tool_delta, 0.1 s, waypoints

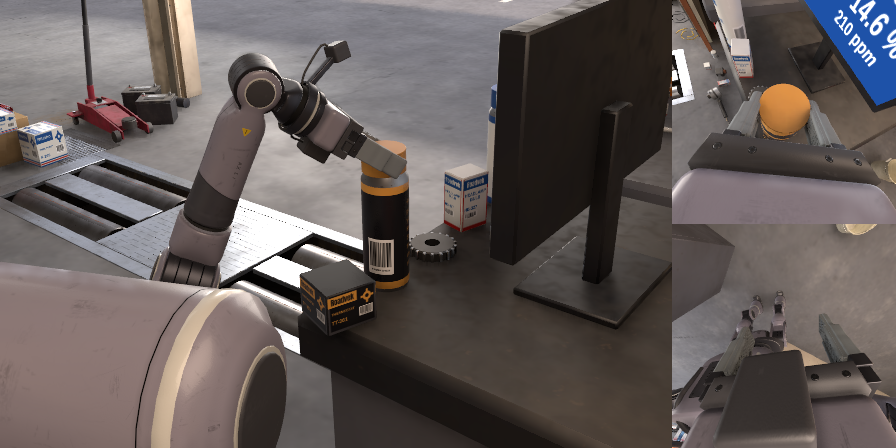R 159 423 129, 0 100 0, 7 0 -100, 94. L 48 378 979, 76 60 26, 33 0 -94, 60. Camera 571, -2 44 90, 100 4 0

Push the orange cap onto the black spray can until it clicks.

R501499501500500500500 L493500508500498500491
